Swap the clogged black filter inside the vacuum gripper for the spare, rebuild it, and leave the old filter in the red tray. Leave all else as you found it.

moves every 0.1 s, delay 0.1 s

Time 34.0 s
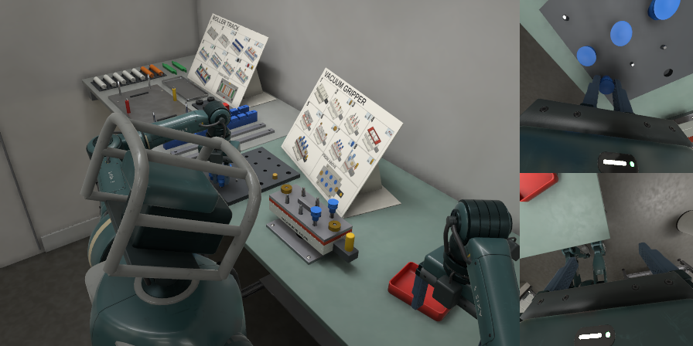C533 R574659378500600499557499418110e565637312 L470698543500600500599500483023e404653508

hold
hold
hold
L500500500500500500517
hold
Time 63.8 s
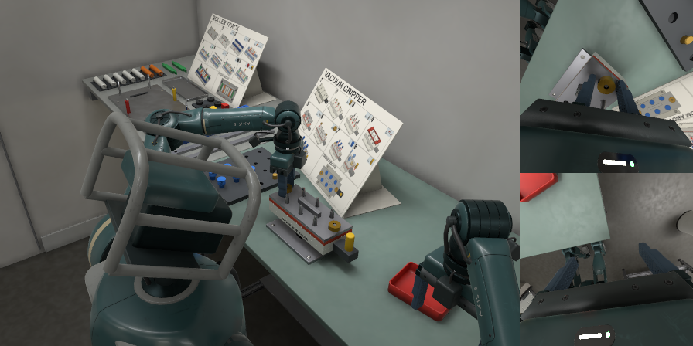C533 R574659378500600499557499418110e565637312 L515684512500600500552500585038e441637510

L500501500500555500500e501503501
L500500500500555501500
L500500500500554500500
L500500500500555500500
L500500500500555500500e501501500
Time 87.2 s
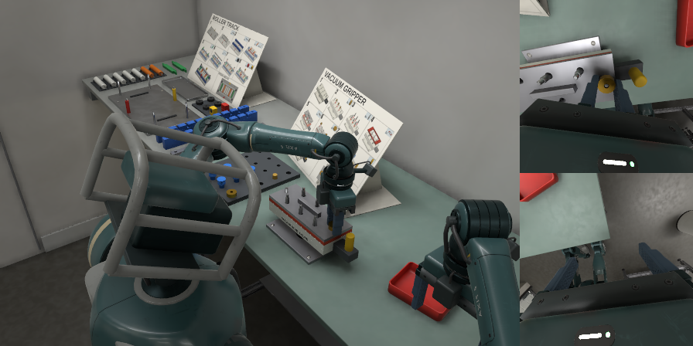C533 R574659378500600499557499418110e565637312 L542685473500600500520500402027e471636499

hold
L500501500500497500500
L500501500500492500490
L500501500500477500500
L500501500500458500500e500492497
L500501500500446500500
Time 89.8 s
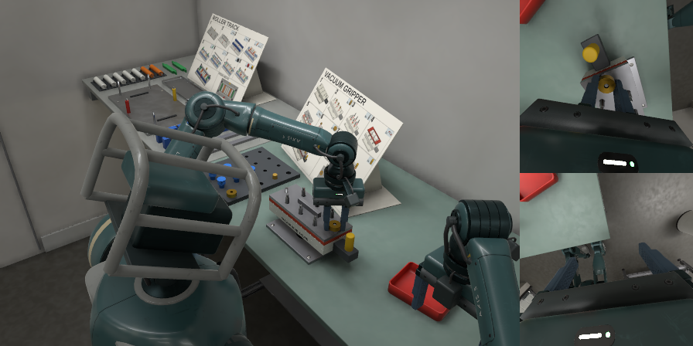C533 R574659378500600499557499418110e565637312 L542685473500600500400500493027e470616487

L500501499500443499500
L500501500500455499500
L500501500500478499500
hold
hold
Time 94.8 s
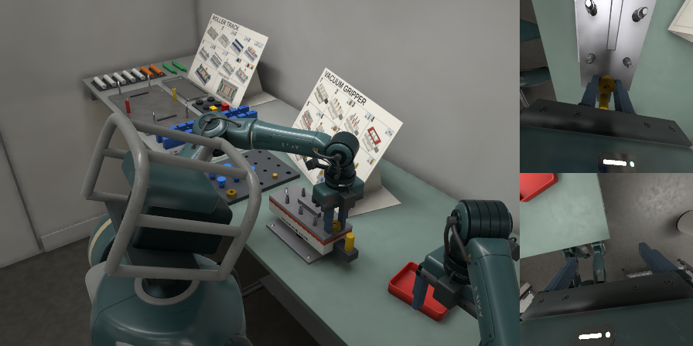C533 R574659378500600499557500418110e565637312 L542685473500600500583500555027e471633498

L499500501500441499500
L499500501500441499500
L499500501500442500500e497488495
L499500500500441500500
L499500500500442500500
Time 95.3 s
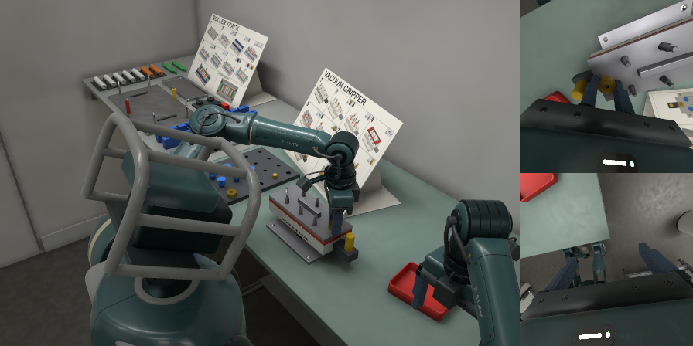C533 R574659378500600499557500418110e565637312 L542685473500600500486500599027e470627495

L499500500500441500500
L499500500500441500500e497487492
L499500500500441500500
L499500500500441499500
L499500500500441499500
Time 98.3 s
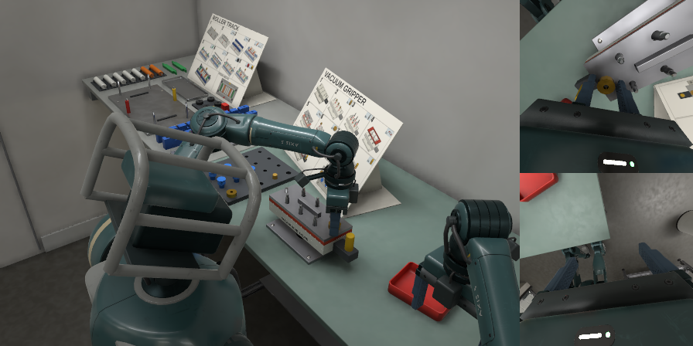C533 R574659378500600499557499418110e565637312 L542685473499600500526500596038e471630497

L500500500500555500500
L500501500500555500500
L500500500500554500500e501506502
L500500500500554500500
L500500499500555500500
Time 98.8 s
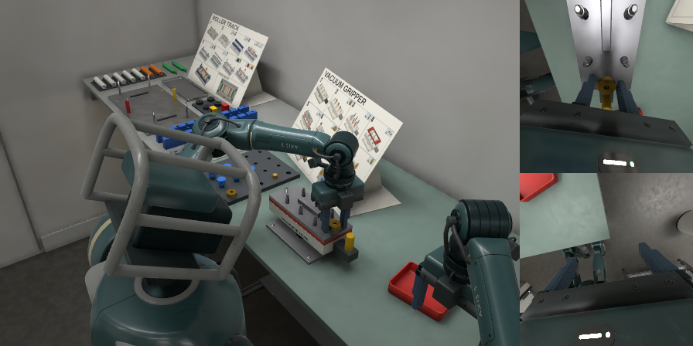C533 R574659378500600499557499418110e565637312 L542685473500600500596500526038e471634498

L500501500500555500500
L500500500500555500500e501505502
L500500500500554500500
L500500500501554500500
L500500500501554500500
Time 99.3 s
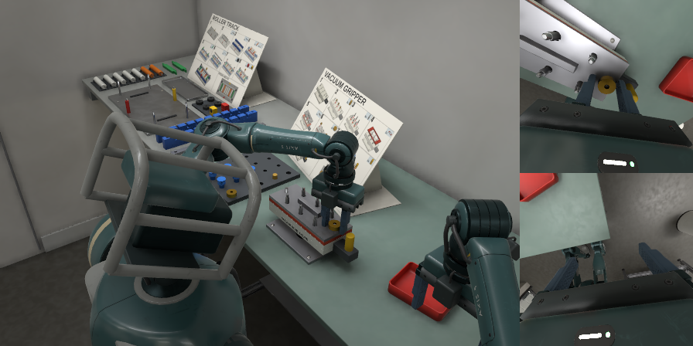C533 R574659378500600499557499418110e565637312 L542685473500600500571500430038e472638500

L500500500500551500500
L500500500500532500500
L500500500500511500500
hold
hold
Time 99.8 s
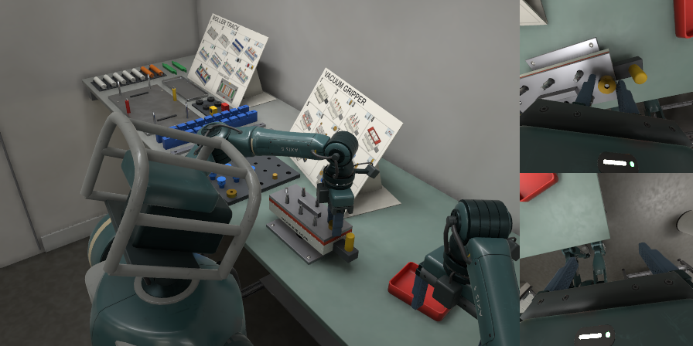C533 R574659378500600499557499418110e565637312 L542685473500600500510500400038e473641500

L500500500500494500482
L500500500500485500500e500494498
L500500500500467500500
L500500500500450500500
L500500501500443500500
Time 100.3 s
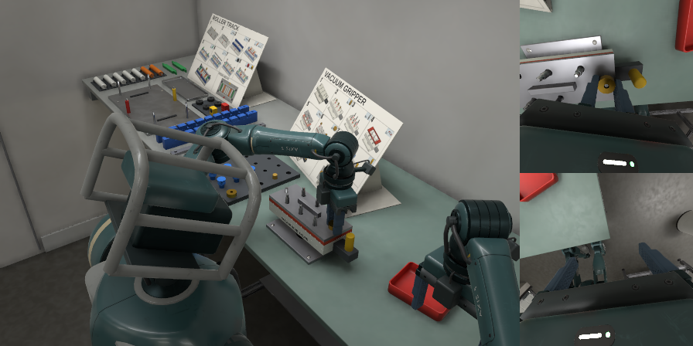C533 R574659378500600499557499418110e565637312 L542685473500600500535500406027e472640500

L500500501500441500500
L500500501500441500490e499491497
L500500501500441500500
L500500501500441500500
L500500501500441500500e497490497
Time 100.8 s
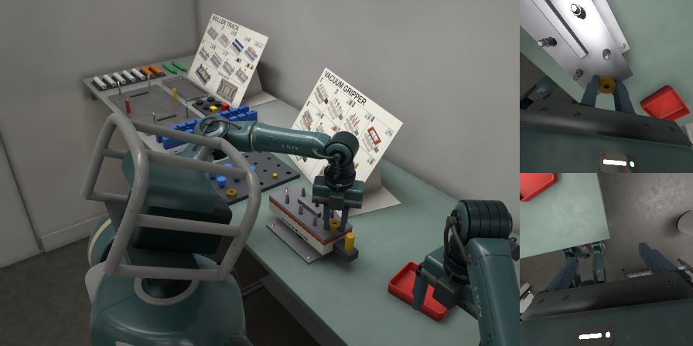C533 R574659378500600499557500418110e565637312 L542685473500600500599500488027e472636499

L499500501500441500500
L499500501500441499500
L499500501500441499500
L499500501500441500500e497489496
L499500501500441500500
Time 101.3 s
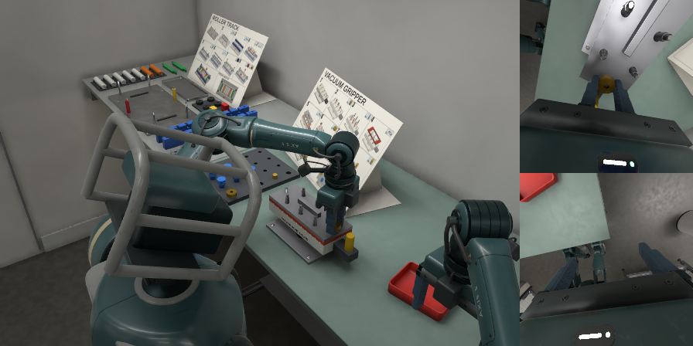C533 R574659378500600499557499418110e565637312 L542685473500600500554500584027e471631497

L499500501500441500500
L499500501500441500500
L499500500500441500500e497488494
L499500500500441500500
L499500500500440500500
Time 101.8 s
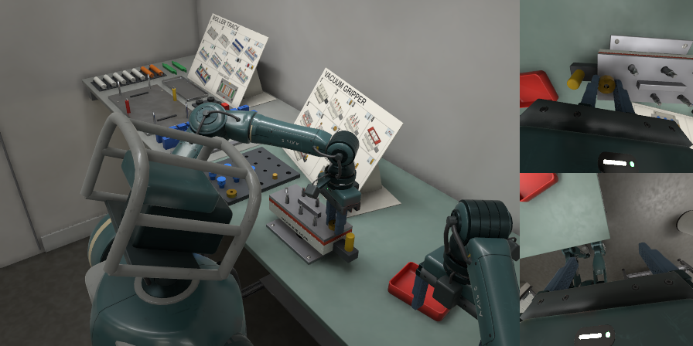C533 R574659378500600499557499418110e565637312 L542685473500600500448500586027e470625494

L499500500500441500500
L499500500500441500500e498486490
L499500500500441500500
L499500500500441500500
L500500500500441500500
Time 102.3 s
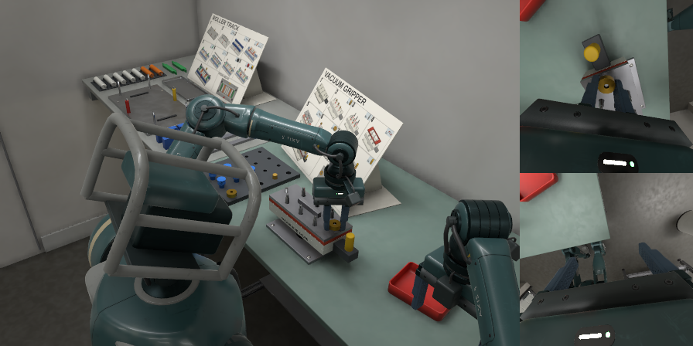C533 R574659378500600499557499418110e565637312 L542685473499600500400499491027e470619489

L500500500500445499500
L500500500500466499500
L500500500500488500500
hold
hold
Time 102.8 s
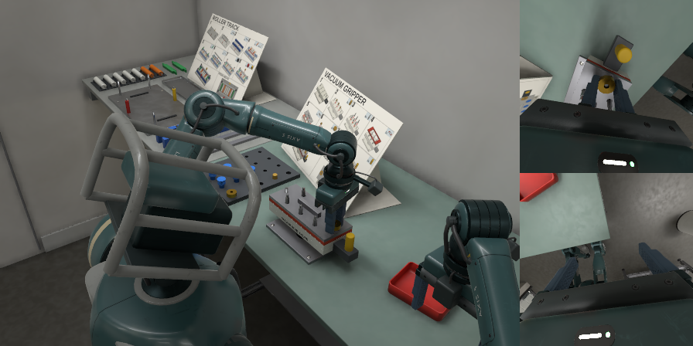C533 R574659378500600499557499418110e565637312 L542684473500600500434499425027e469614486

L500500500500506500515
L500500500500514500511
L500500500500530500500
L500500500501546500500e500508508
L500500500501553500500
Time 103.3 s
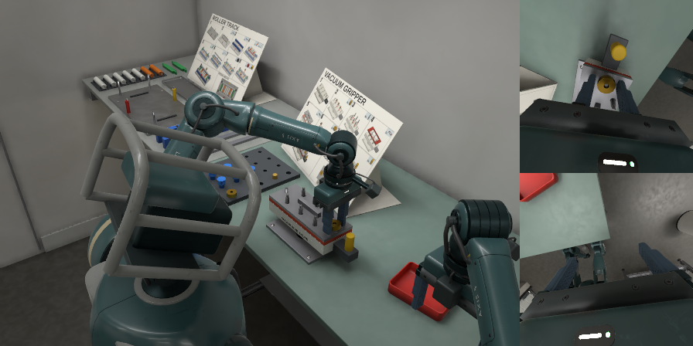C533 R574659378500600499557499418110e565637312 L542684473500600500418499443038e469616487

L500500500500554500500
L500501500500555500500
L500500500500555500500e501510507
L500500500500555500500
L500500500500554500500
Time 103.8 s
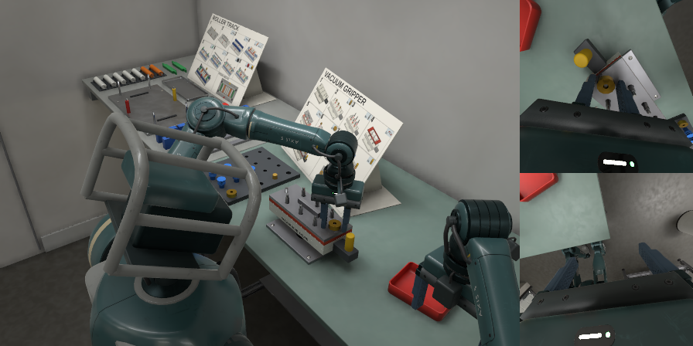C533 R574659378500600499557499418110e565637312 L542684473500600500409500541038e470622492

L500501500500554500500
L500500500500555500500
L500500500501555500500e502508504
L500500500501554500500
L500500500500554500500
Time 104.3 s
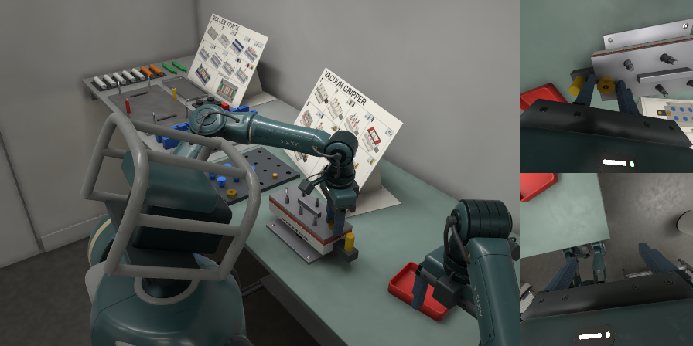C533 R574659378500600499557499418110e565637312 L542685473500600500490500599038e470628496

L500501500500555501500
L500500500500554500500e502506502
L500500500500554500500
L500499500500554500500
L500500500500554500500
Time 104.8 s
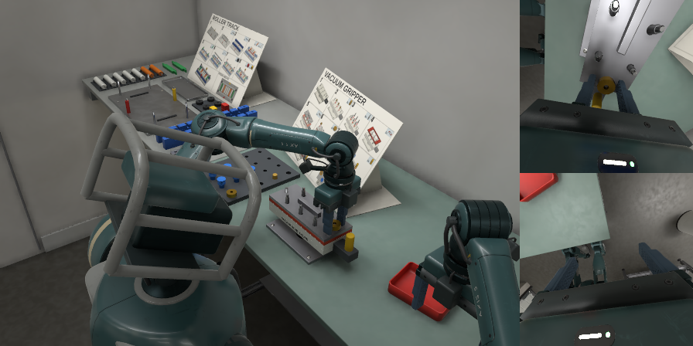C533 R574659378500600499557500418110e565637312 L542684473500600500580500560038e471633498

L500500500500554500500
L500501500500554500500e503505501
L500500500500555501500
L500500500501555500500
L500501500500554500500
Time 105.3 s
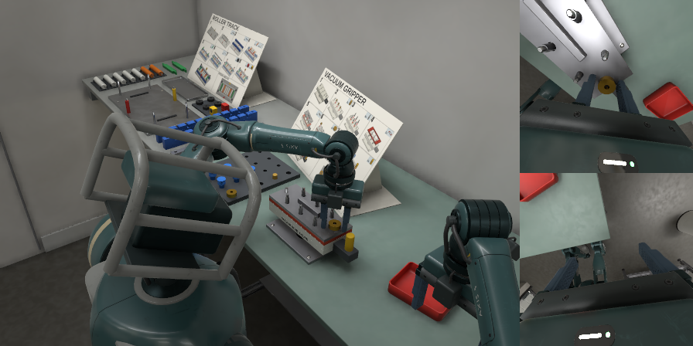C533 R574659378500600499557499418110e565637312 L542684473500600500592500461038e472637499

L500500500500554500500
L501500500500555500500e502503500
L500500500501551500500
L500500500501532500500
L500500500500511500500
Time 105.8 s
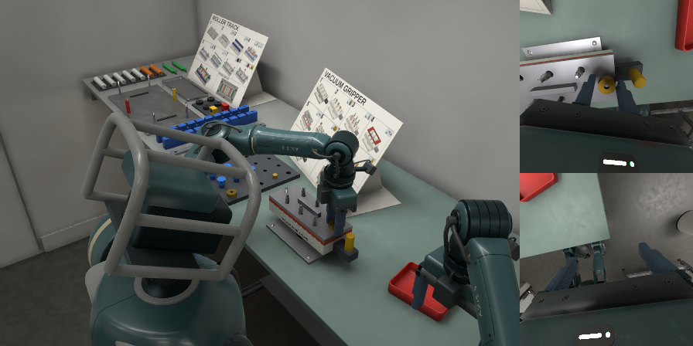C533 R574659378500600499557499418110e565637312 L542684473500600500516500401038e473640500

hold
hold
L500500500500494500482
L500500500500485500500
L500500500500468500500
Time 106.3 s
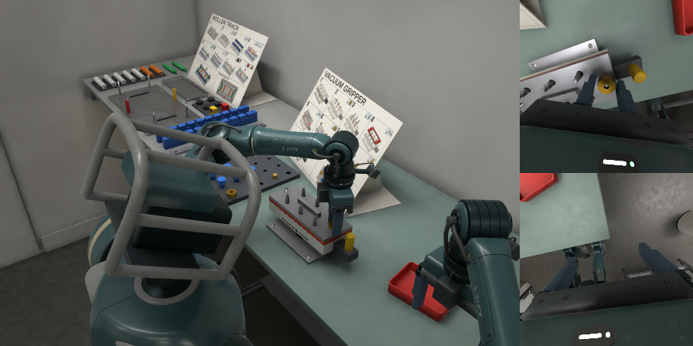C533 R574659378500600499557499418110e565637312 L542684473500600500509500400032e473641500

L500500500500451500500
L500500500500443500500
L500500500500441500500e498491498
L500500500499441500490
L500500500500441500500
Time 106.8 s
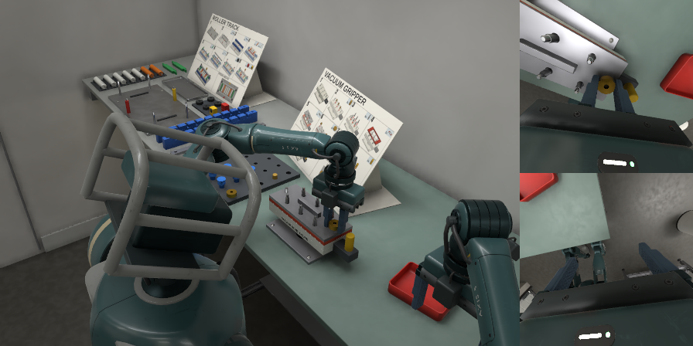C533 R574659378500600499557499418110e565637312 L542684473500600500583500444027e472638499

L500500500500440500500
L500500500500441499500e497490497
L500500500500441499500
L500500500500441499500
L500500500500442499500
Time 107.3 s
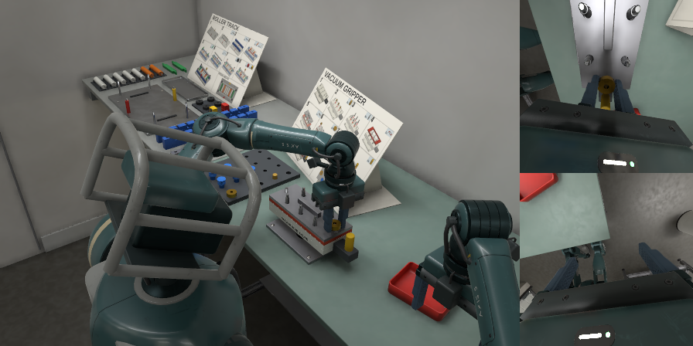C533 R574659378500600499557499418110e565637312 L542684473499600500587500550027e471633498

L500500500500441499500e497489496
L500500500500441499500
L500500500500441499500
L500500500500442500500
L500500500500441500500e498487493
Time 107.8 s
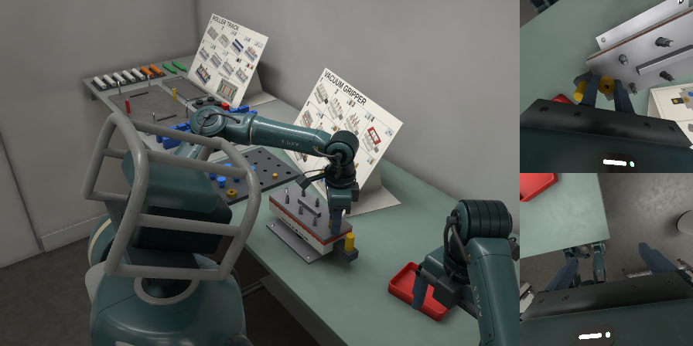C533 R574659378500600499557499418110e565637312 L542684473500600500494500600027e471628496

L500500500500441499500
L500500501500441500500
L500500501500441500500
L500500501500441500500
L500500500500441500500e498486490
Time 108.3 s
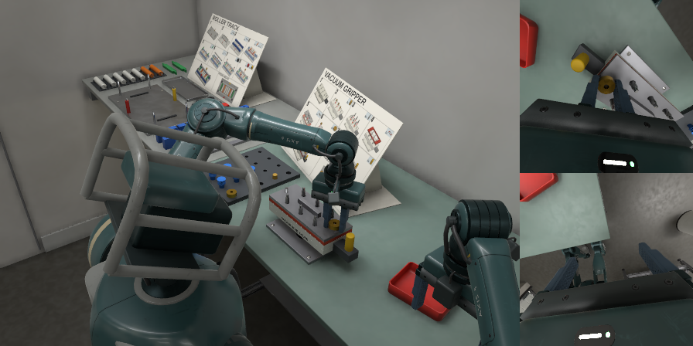C533 R574659378500600499557499418110e565637312 L542684473500600500408500538027e470622492

L500500500500441500500
L500500501500441500500
L500500501500445500500
L500500501500466500500
hold
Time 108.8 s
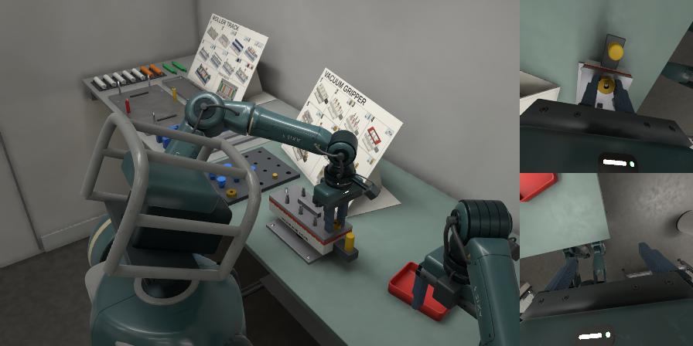C533 R574659378500600499557499418110e565637312 L542684473499600500424499435027e470615487

hold
hold
L500500500500506500514
L499500500500514500511
L499500500500531500500
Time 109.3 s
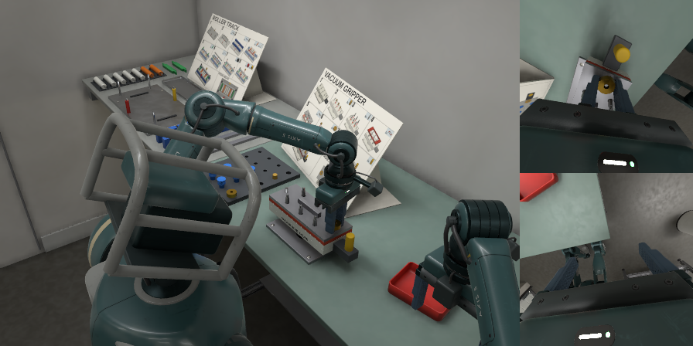C533 R574659378500600499557499418110e565637312 L542684473499600500429499430030e470615486

L500500500500547500500
L501500500500553500500e500509508
L500500500500555500500
L500500499500556500500
L500500500500555500500
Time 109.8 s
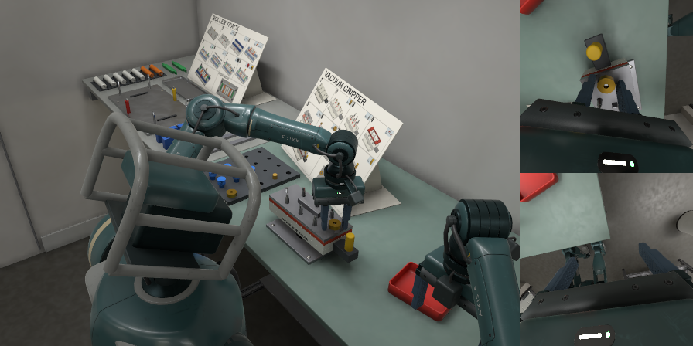C533 R574659378500600499557500418110e565637312 L542684473500600500400500506038e470620491

L500500500500554500500
L500500500500555500500
L500500500500555500500e500508505
L500500500500555500500
L500500500500555500500
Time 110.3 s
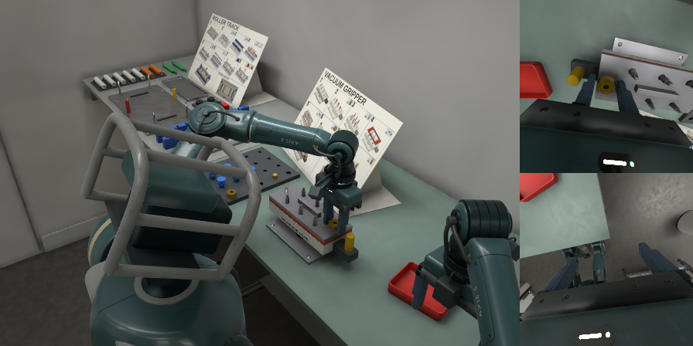C533 R574659378500600499557499418110e565637312 L542684473499600500455500589038e470626495

L500501500500555500500
L500500500500555500500
L500500500500556500500e501507503
L500500500500555500500
L500500500500555500500
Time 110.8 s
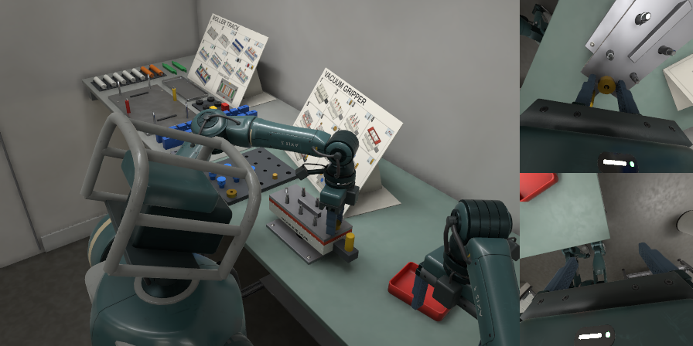C533 R574659378500600499557499418110e565637312 L542684473500600500555500583038e471631497

L500501500500555500500
L500500500500555500500e501506502
L500500500500555500500
L500500500500555500500
L500500500500555500500
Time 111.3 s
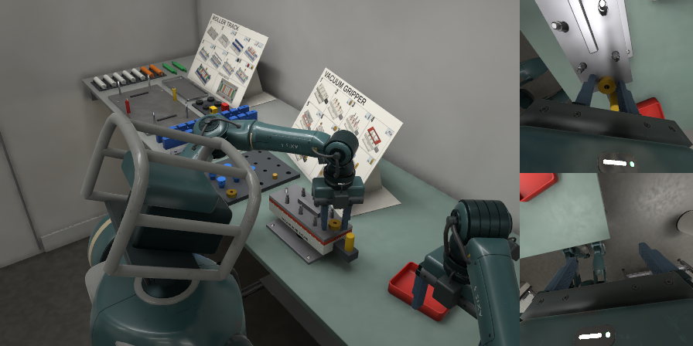C533 R574659378500600499557499418110e565637312 L542684473500600500600500494038e472636499

L500500500501552500500
L500500500500532500500
L500501500500511500500
L500500500
hold
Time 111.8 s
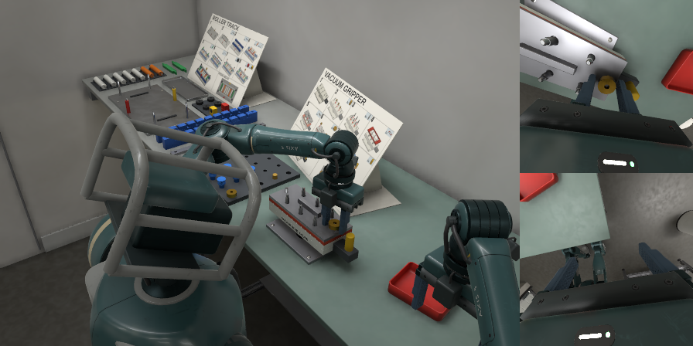C533 R574659378500600499557499418110e565637312 L542684473500600500572500431038e472639500

hold
hold
L500500500500495500482e501495498
L500500500500486500500
L500500500500469500500
L500500500500453500500
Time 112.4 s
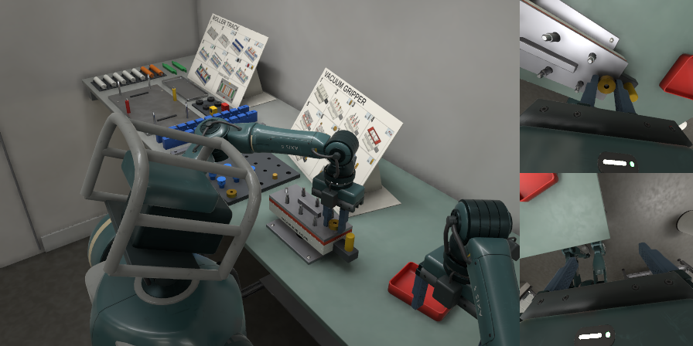C533 R574659378500600499557499418110e565637312 L542684473500600500579500438028e472638499

L500500500500445500500
L500500500499444500500e498490497
L499500500499444500490
L499500500500444500500
L499500500500444500500
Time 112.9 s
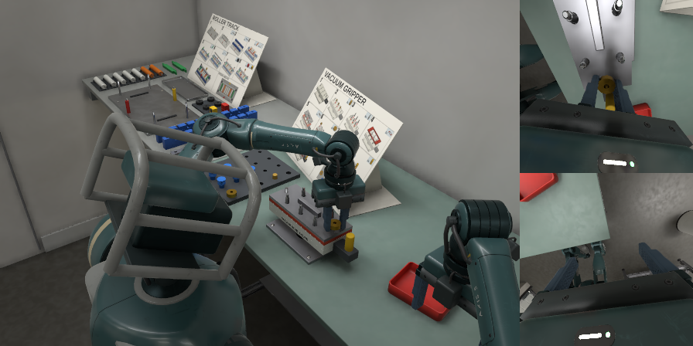C533 R574659378500600499557500418110e565637312 L542684473500600500595500532027e471634498

L499500500500444500500
L499501500500444500500
L499501500500445500500e497489496
L499501500500445500500
L499501500500444500500
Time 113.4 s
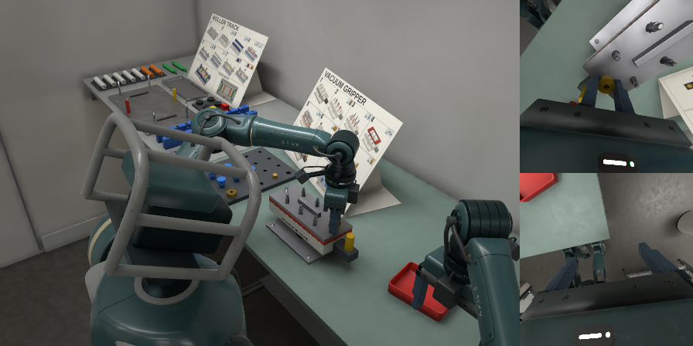C533 R574659378500600499557499418110e565637312 L542684473500600500519500598027e471629496

L499501500500444500500
L499501500500444500500
L499501500500444500500e498487493
L499501500500444500500
L499500500500445500500
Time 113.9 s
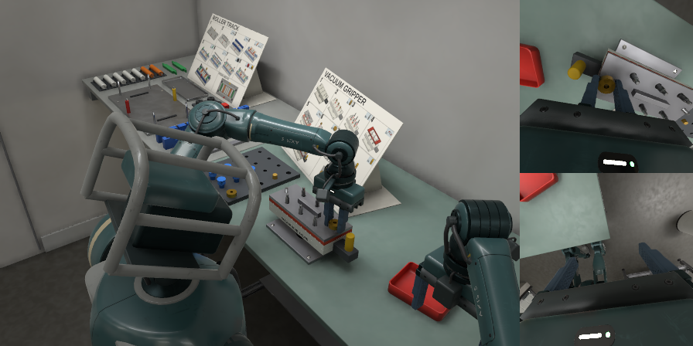C533 R574659378500600499557499418110e565637312 L542684473500600500423500564027e470624493

L499499500500444500500
L500499500500444500500
L500498500500444500500
L500498500500444500500e499485487
L500498500500448500500
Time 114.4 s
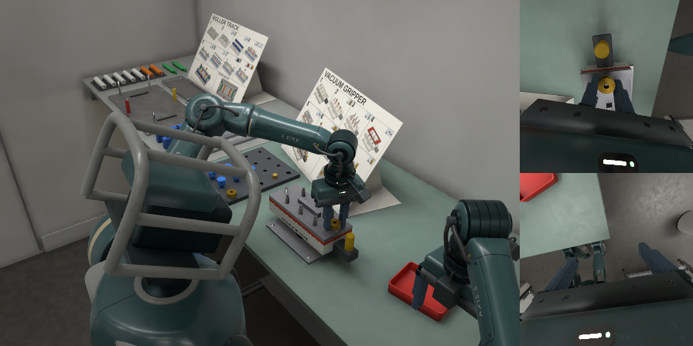C533 R574659378500600499557499418110e565637312 L542684473500600500407500464027e469618489

L500498500500467500500
L500499500500489500500
hold
L500500500
L500499500
L500494500
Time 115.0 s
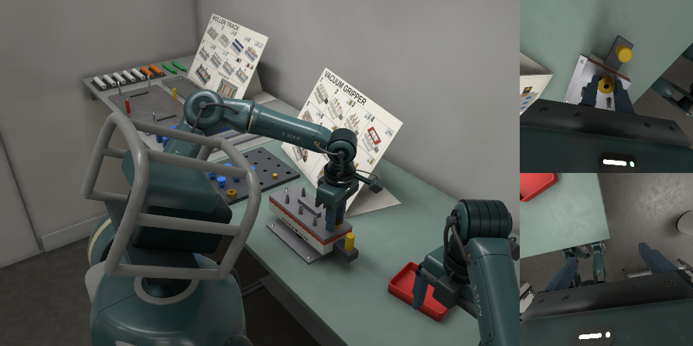C533 R574659378500600499557499418110e565637312 L542683473500600500436500424027e469614485

L500487500
L498478501500501500500
L495474505500504500500
L486481517500514500500
L477493529500524500500
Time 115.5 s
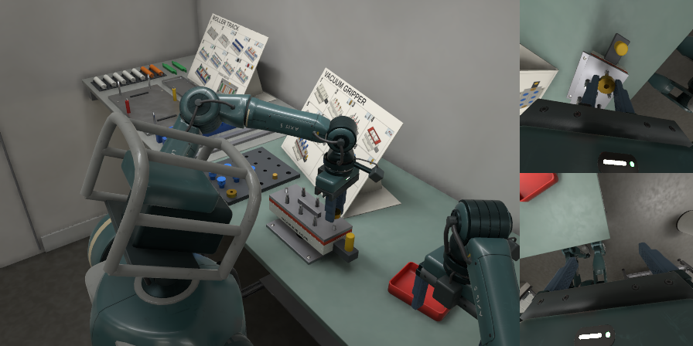C533 R574659378500600499557500418110e565637312 L541675474500600500434500425027e467612485

L470502537500530500500
L468505540500534501500
L468506540501535501500
L467506540501535500500
L467506539500534500500e467515517
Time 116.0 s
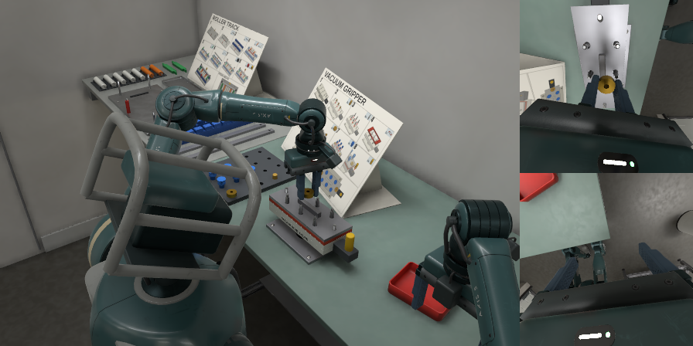C533 R574659378500600499557500418110e565637312 L526674494500600500404500473027e450618498

L468506540500534501500
L468505540501535501500
L468506540501535500500
L468506540500535500500
L468507540500535500500
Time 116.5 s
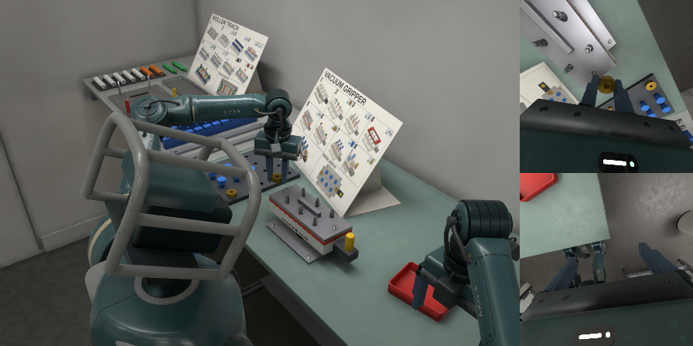C533 R574659378500600499557500418110e565637312 L507678516500600500407500537027e433628506

L468512539501535500500e477517505
L471517536501534500500e480516504
L476525530500532501500e484517504
L482531523500527501500
L490532513501517500500e491520504
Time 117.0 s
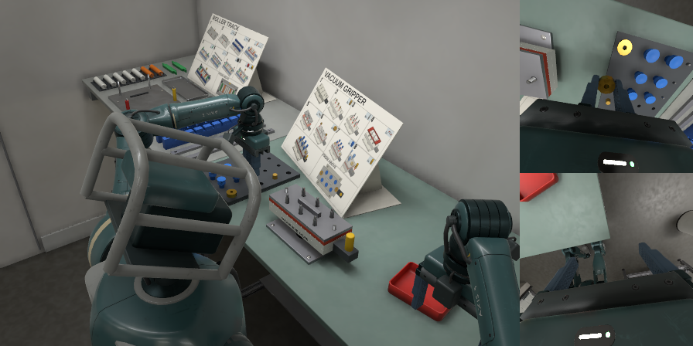C533 R574659378500600499557500418110e565637312 L491686535500600500448500585027e421638509

L496529505501508500500e496517504
L499523501
L500517500
L500511500
L500506500
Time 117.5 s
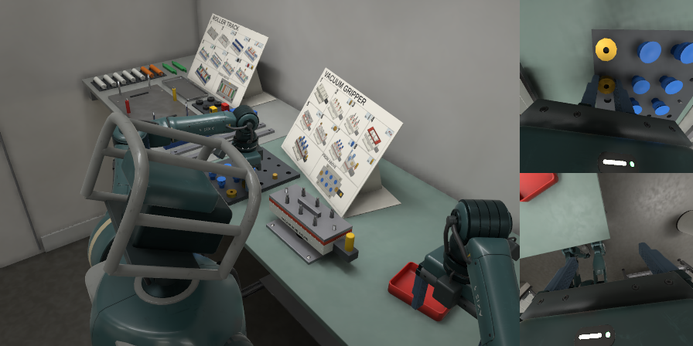C533 R574659378500600499557499418110e565637312 L488701539499600500463499593027e419645511

L501502499
hold
L500500500
hold
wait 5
L499500501500500500514
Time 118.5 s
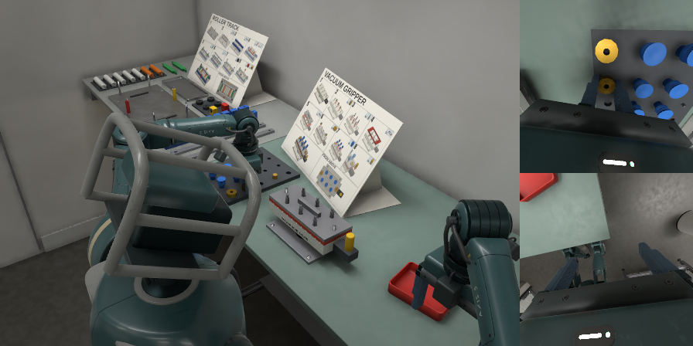C533 R574659378500600499557499418110e565637312 L488702539499600500463500593027e419646511

hold
L500500500
hold
L501495499
L500485499
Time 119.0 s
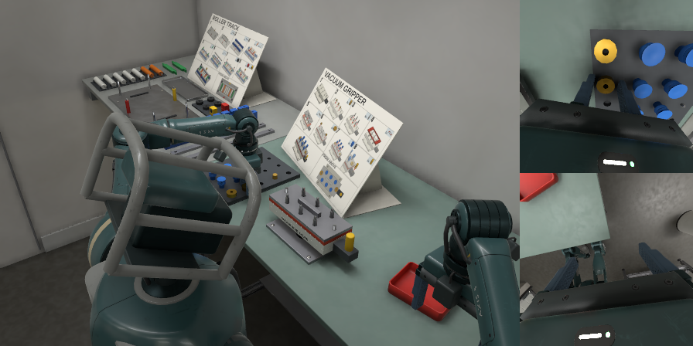C533 R574659378500600499557499418110e565637312 L488702539499600500463500593041e419646511

L502472498500502499500
L505461494500505500500
L510456488500512500500
L516458482500521500500
L522464475500526501500e519480496
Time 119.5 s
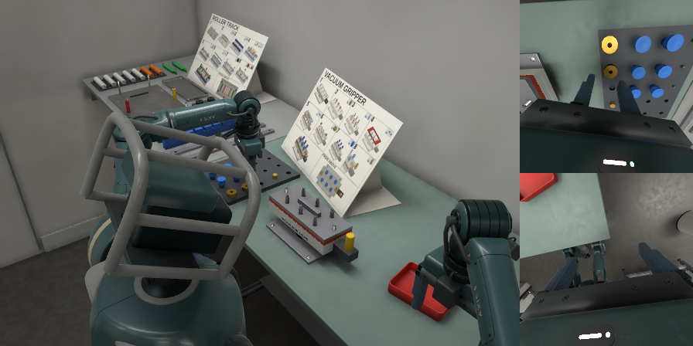C533 R574659378500600499557499418110e565637312 L491686536500600500472500596041e421641510

L527473468500528501500e522479495
L531481464500529500500
L533487462500528500500
L533491462500528500500
L534492461499529500500
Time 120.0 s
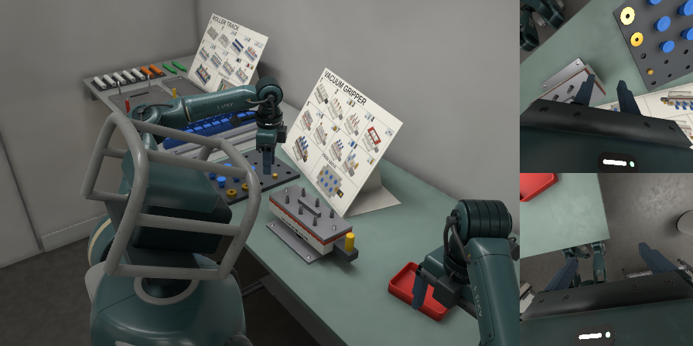C533 R574659378500600499557499418110e565637312 L506672519500600501523499597041e433632508

L533493462499528500500e531489491
L533494462500528500500e531490490
L530497466500527500500e529494491
L525505472500525500500e524498493
L517513480500519499500
